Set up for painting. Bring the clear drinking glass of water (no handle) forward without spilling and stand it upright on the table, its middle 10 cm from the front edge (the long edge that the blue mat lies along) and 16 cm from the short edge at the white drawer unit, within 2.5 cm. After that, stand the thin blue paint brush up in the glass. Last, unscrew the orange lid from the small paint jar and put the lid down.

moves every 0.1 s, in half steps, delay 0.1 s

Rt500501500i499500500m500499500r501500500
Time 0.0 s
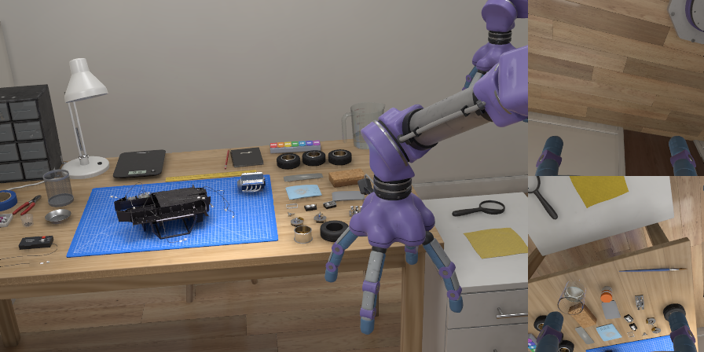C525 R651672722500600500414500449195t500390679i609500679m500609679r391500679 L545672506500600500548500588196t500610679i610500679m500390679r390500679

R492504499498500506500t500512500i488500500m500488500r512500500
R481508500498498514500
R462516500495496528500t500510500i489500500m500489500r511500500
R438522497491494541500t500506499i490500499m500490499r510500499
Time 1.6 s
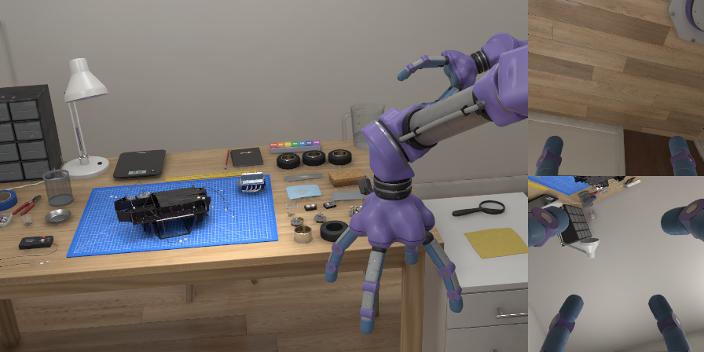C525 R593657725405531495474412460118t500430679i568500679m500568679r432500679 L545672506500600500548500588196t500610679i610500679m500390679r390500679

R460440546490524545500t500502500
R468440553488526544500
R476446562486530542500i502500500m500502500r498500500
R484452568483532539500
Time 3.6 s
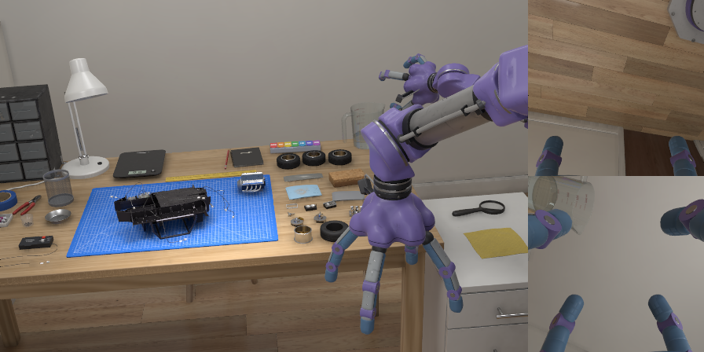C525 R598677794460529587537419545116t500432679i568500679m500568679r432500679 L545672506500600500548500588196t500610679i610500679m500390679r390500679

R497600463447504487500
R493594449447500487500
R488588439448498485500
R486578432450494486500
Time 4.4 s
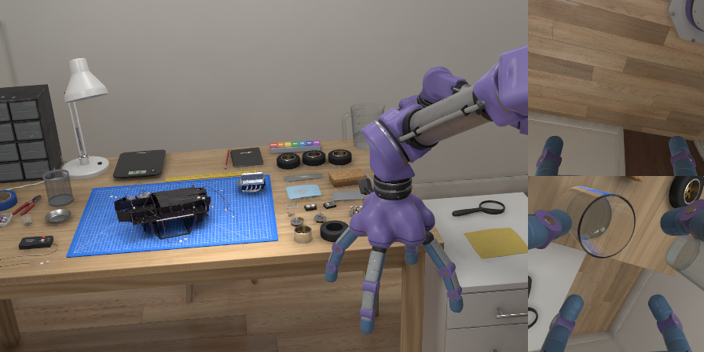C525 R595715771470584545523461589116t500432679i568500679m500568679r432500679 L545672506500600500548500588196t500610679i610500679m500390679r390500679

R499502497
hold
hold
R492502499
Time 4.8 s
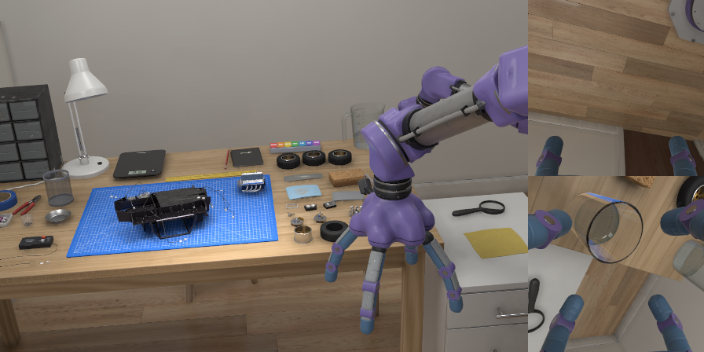C525 R595716770470586542523463590116t500432679i568500679m500568679r432500679 L545672506500600500548500588196t500610679i610500679m500390679r390500679

R481510500
R473530504
R476550509
R481562513
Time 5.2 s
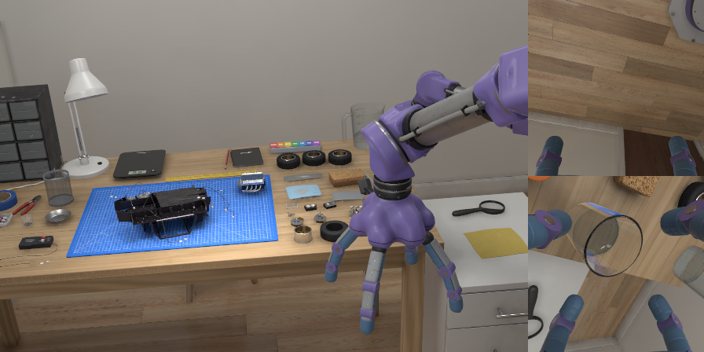C525 R591719770470586542523464590116t500432679i568500679m500568679r432500679 L545672506500600500548500588196t500610679i610500679m500390679r390500679

R487564513
R493558510
R496548507
R499532504
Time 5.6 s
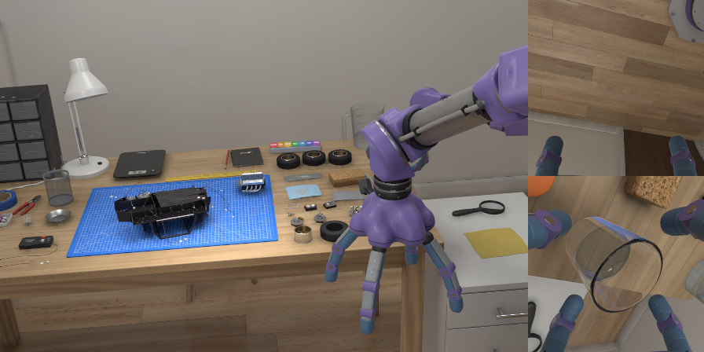C525 R588733773470586542523464590116t500432679i568500679m500568679r432500679 L545672506500600500548500588196t500610679i610500679m500390679r390500679

R501520503
hold
hold
R500502500
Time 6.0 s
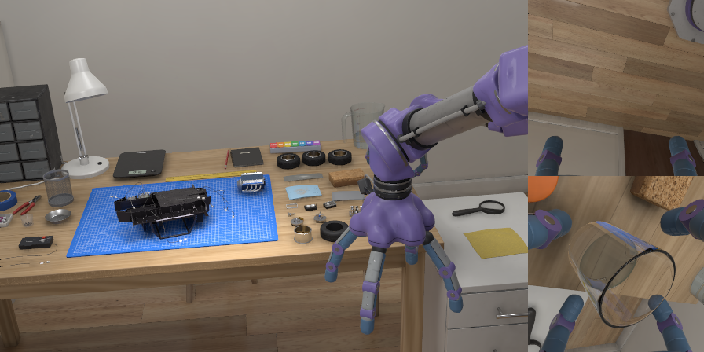C525 R588737773470586542523463590116t500432679i568500679m500568679r432500679 L545672506500600500548500588196t500610679i610500679m500390679r390500679

R500502500
hold
Rt500505500i495500500m500495500r505500500
R499500502
R501500504t500505500i495500500m500495500r505500500
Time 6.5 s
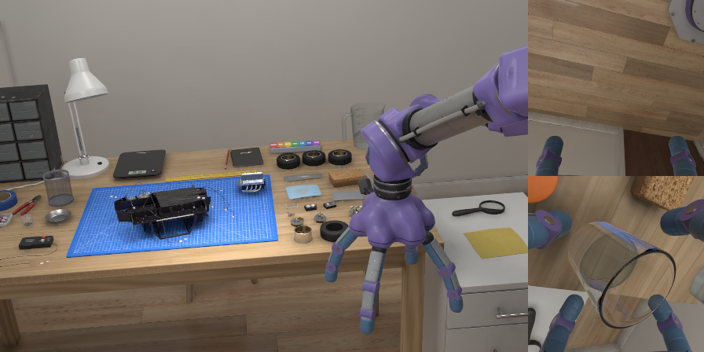C525 R588737773470586542523463590115t500433679i567500679m500567679r433500679 L545672506500600500548500588196t500610679i610500679m500390679r390500679

Rt500505500i495500500m500495500r505500500
Rt500505500i495500500m500495500r505500500
Rt500505500i495500500m500495500r505500500
Rt500505500i495500500m500495500r505500500
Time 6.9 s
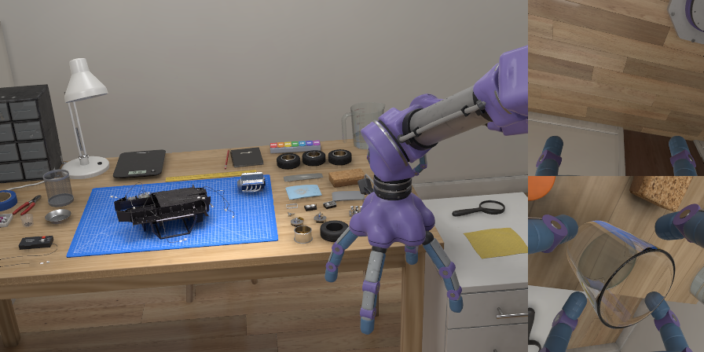C525 R588737774470586542523463590103t500439679i562500679m500562679r438500679 L545672506500600500548500588196t500610679i610500679m500390679r390500679

Rt500505500i495500500m500495500r505500500
Rt500506500i495500500m500495500r505500500
Rt500506500i495500500m500495500r505500500
Rt500506500i495500500m500495500r505500500
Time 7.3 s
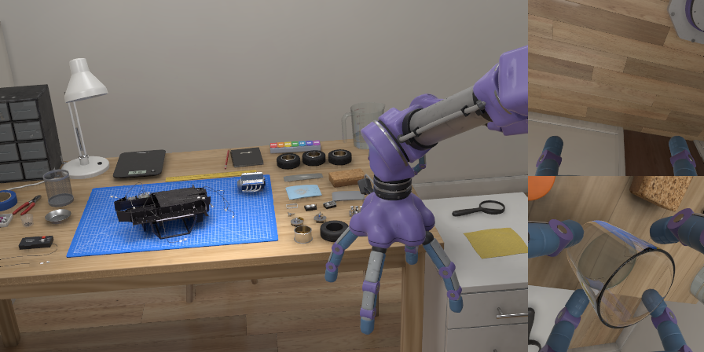C525 R588737774470586542523463590090t500446679i555500679m500555679r445500679 L545672506500600500548500588196t500610679i610500679m500390679r390500679

Rt500506500i495500500m500495500r505500500
Rt500506500i495500500m500495500r505500500
Rt500500499i495500500m500495500r505500500
R500500500i499500500m500499500r505500500
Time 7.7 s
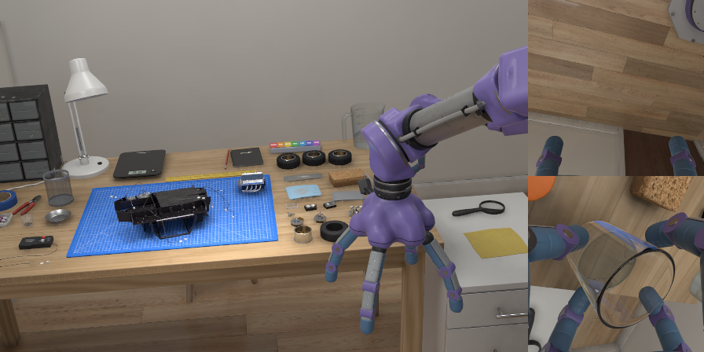C525 R588737774470586542523463590080t500452679i551500679m500551679r450500679 L545672506500600500548500588196t500610679i610500679m500390679r390500679

Rr505500500
Rt500508498i491500497m500491497r507500497
R501494498t500514496i482500494m500482494r515500494
R501486496t500519495i474500491m500475491r522500491
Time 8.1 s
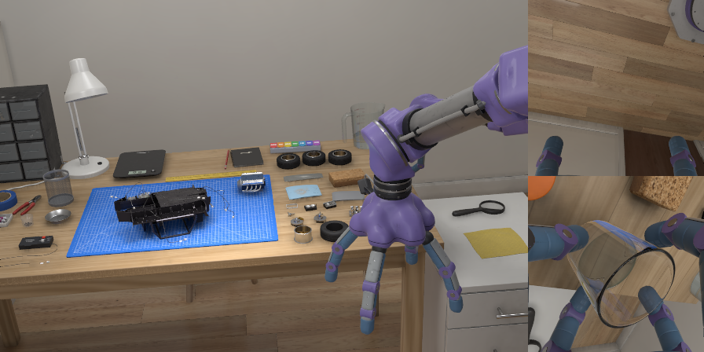C525 R588737774470586542523463590077t500452678i550500679m500549679r453500679 L545672506500600500548500588196t500610679i610500679m500390679r390500679

R504470495t500517495i476500492m501477492
R507458492
R507452490500498500500i478500492
R506456489
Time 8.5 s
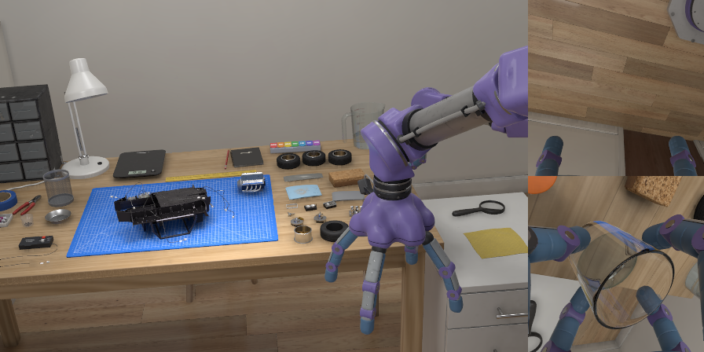C525 R589731772470586542523463590075t500453679i547500678m499548678r454500678 L545672506500600500548500588196t500610679i610500679m500390679r390500679

R504466493
R504478495
hold
R500494500
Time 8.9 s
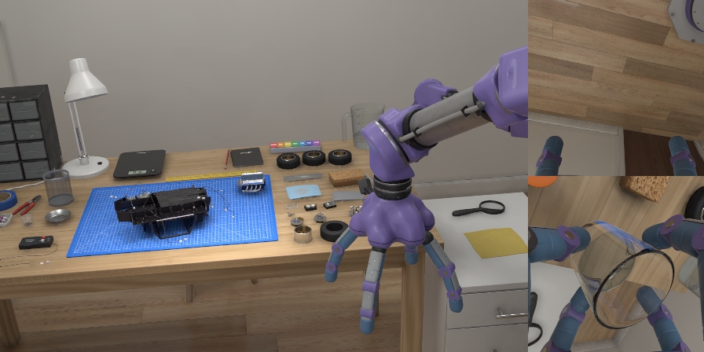C525 R590725770470586542522463590075t500453679i547500678m499548678r454500678 L545672506500600500548500588196t500610679i610500679m500390679r390500679

hold
hold
R498492493
R495486484m503478493
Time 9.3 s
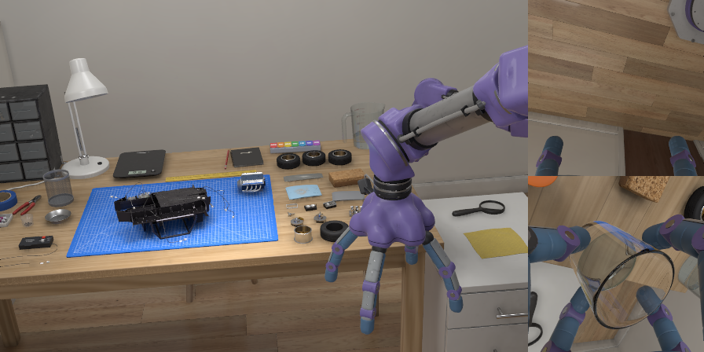C525 R590725770470586542522464590075t500453679i547500678m499548678r454500678 L545672506500600500548500588196t500610679i610500679m500390679r390500679

R491480470
R487476456500498500500
R480476439500494500500
R475480427500492500500
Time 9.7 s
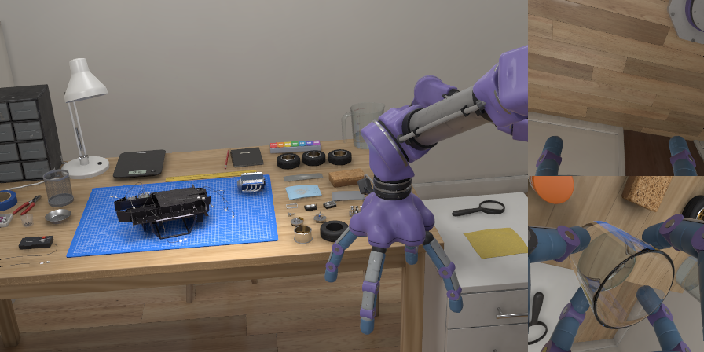C525 R588721765470586542522463590075t500453679i548499678m499548678r454500678 L545672506500600500548500588196t500610679i610500679m500390679r390500679

R473488416500488500500
R472494411498484499500
R471500407498482499500
R469500408498482499500
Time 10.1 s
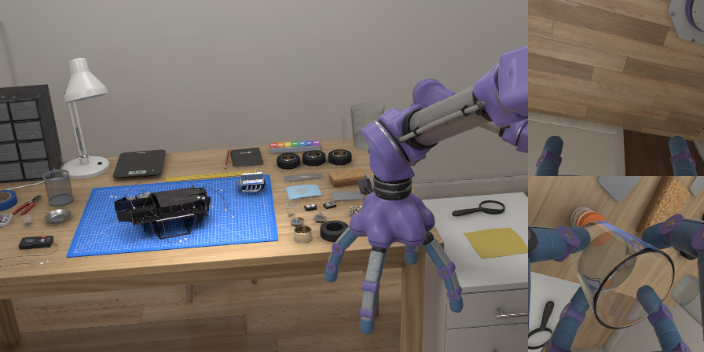C525 R583718747466586539514463592075t500453679i548499678m500548678r454500678 L545672506500600500548500588196t500610679i610500679m500390679r390500679

R469500406498482499500i478502493r522499492
R469498406500482500500
R469500406500482500500
R471502409498482499500
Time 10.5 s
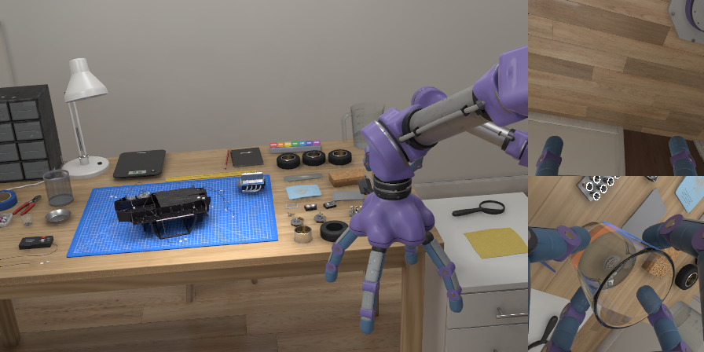C525 R575718725461585534500463593075t500453679i548500679m500548678r454500678 L545672506500600500548500588196t500610679i610500679m500390679r390500679

R473506416498484499500
R476514425498488499500
R480528437499492502500
R484538451499496502500
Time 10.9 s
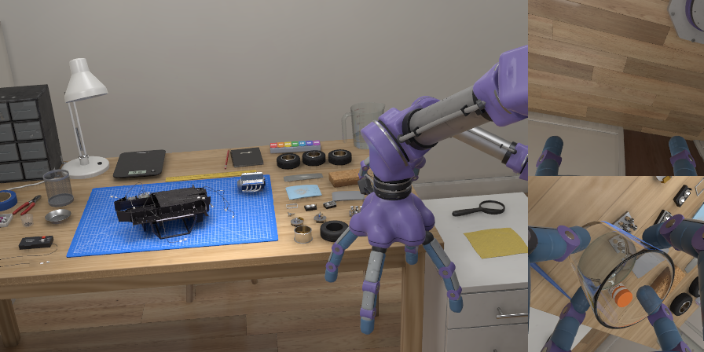C525 R570720709458586530491463593075t500453679i548500679m500548678r454500678 L545672506500600500548500588196t500610679i610500679m500390679r390500679

R490544461
R491544470
R493542477
R497536484
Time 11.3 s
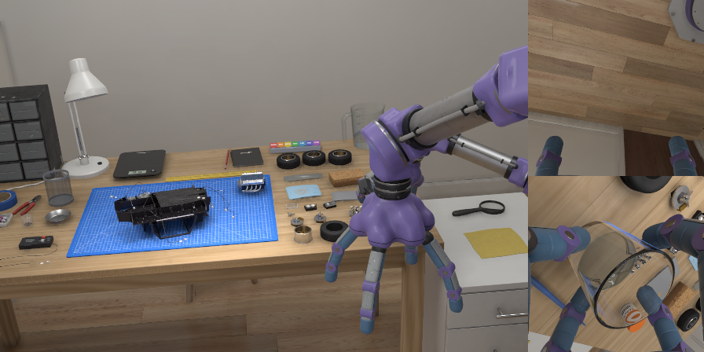C525 R567730699457586529490463592075t500453679i548500679m500548678r454500678 L545672506500600500548500588196t500610679i610500679m500390679r390500679

R499528491500498500500
R501520498
R500510500t500517494m503479493r522498492
R500506500
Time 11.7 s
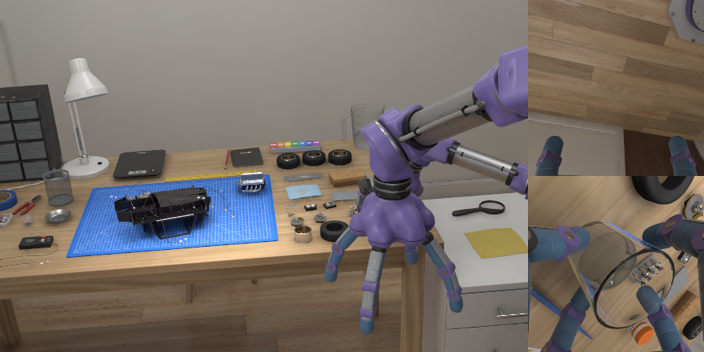C525 R567736698457586529489463592075t500453679i548500679m500548678r454500678 L545672506500600500548500588196t500610679i610500679m500390679r390500679

hold
hold
R500502500t500513496i483501495m502484495r516498494
Rt500504499i494500499m501494499r506499499
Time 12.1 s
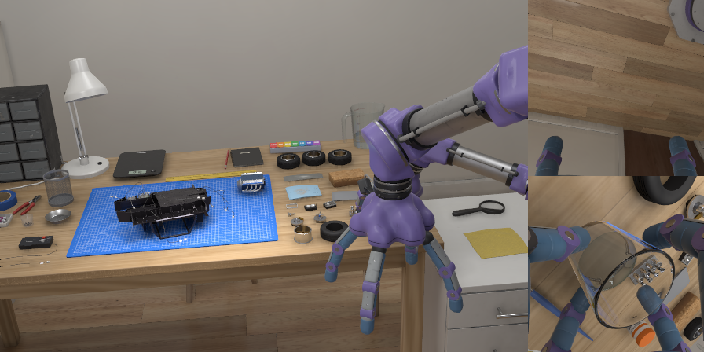C525 R567737698457586529489463592075t500453679i548500679m500548678r454500678 L545672506500600500548500588196t500610679i610500679m500390679r390500679

Rt500499500i501500500m500501500r499500500
Rt500497500i503500500m500503500r497500500
Rt500495500i504500500m500504500r495500500
Rt500484500i515500500m500515500r483500500
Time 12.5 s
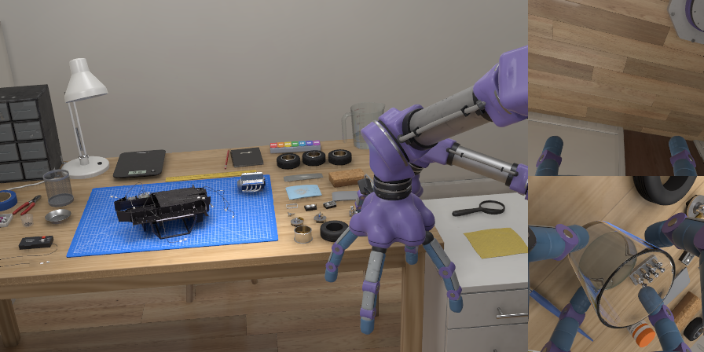C525 R567737698457586529489463592080t500451679i551500679m500551679r452500679 L545672506500600500548500588196t500610679i610500679m500390679r390500679

Rt500486500i515500499m500516499r485500500
Rt500491500i509500500m500509500r489500500
hold
Ri499500500m500498500
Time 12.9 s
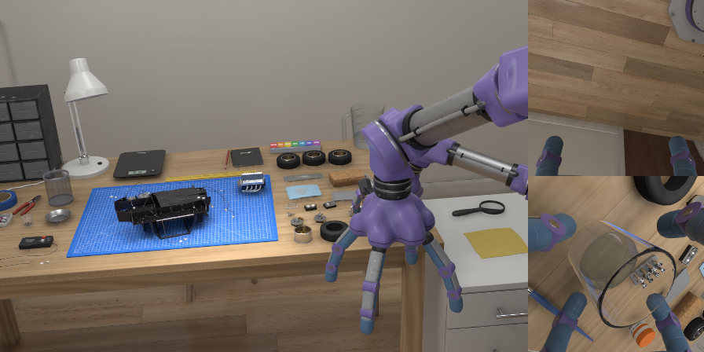C525 R567737698457586529489463592108t500437679i564500679m500565679r438500679 L545672506500600500548500588196t500610679i610500679m500390679r390500679

R500498500
R503490497
R508476496
R511454493
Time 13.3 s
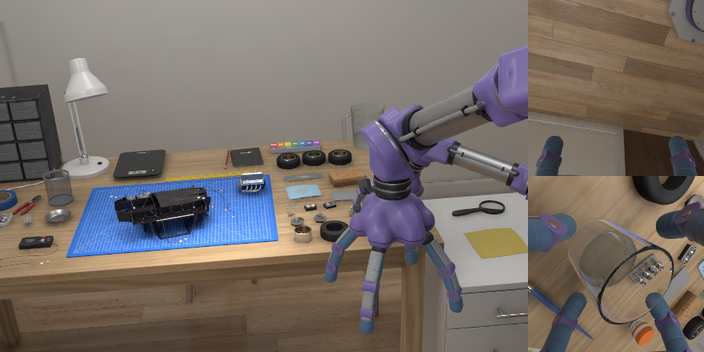C525 R567735697457586529489463592106t500437679i563500679m500563679r437500679 L545672506500600500548500588196t500610679i610500679m500390679r390500679

R514434490
R516426488
R516428488
R513444492
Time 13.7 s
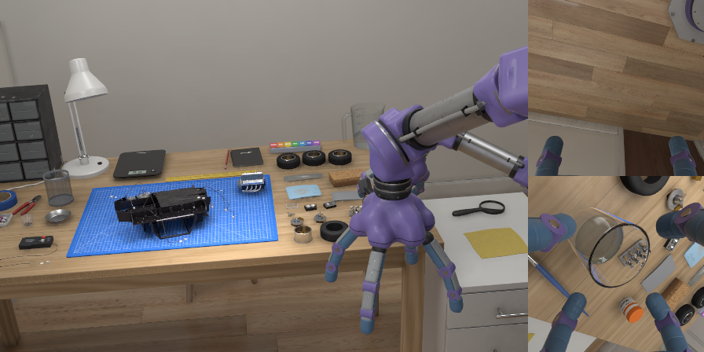C525 R570721695457585529489463592106t500437679i563500679m500563679r437500679 L545672506500600500548500588196t500610679i610500679m500390679r390500679

R508462494
R503482499
R500494500
hold
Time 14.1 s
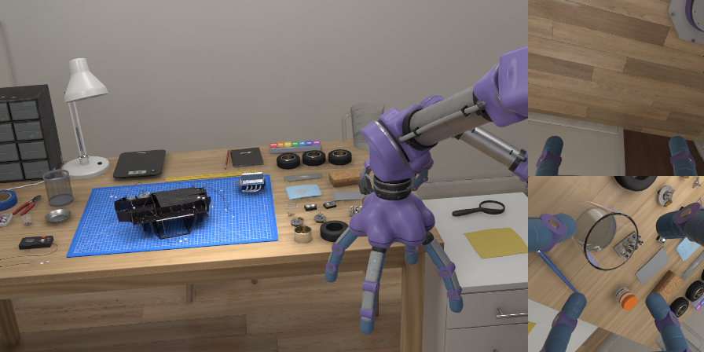C525 R572715694457586529489463592106t500437679i563500679m500563679r437500679 L545672506500600500548500588196t500610679i610500679m500390679r390500679

hold
R503502505499498497500t500512500i488500500m500488500r512500500
R508504509498498493500
R510504514499496491500t500512500i488500500m500488500r512500500
R512504514499494491500t500513500i488500500m500488500r512500500
